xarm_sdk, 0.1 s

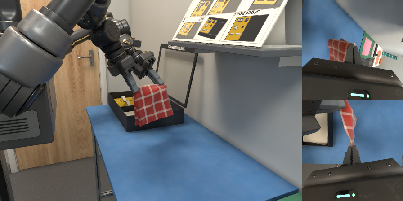R 403 -27 241, 45 0 -89, 24 -96 12, 3. L 521 13 243, 49 -59 -64, 6 -71 70, 2. Base. Camera 183 -763 434, 35 89 -30, 93 -36 1
right.set_servo_cartesian([403.1, -27.1, 240.5, 172.6, -25.9, 17.1])
right.set_gripper_position(25)
left.set_servo_cartesian([521.4, 12.9, 242.6, 132.7, -18.5, 23.6])
left.set_gripper_position(16)
base.move(0.0, 0.0, 0.0)

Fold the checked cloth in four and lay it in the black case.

right.set_servo_cartesian([402.8, -27.2, 240.6, 172.6, -25.7, 17.2])
right.set_gripper_position(0)
left.set_servo_cartesian([521.8, 13.0, 242.6, 132.7, -18.6, 23.7])
left.set_gripper_position(0)
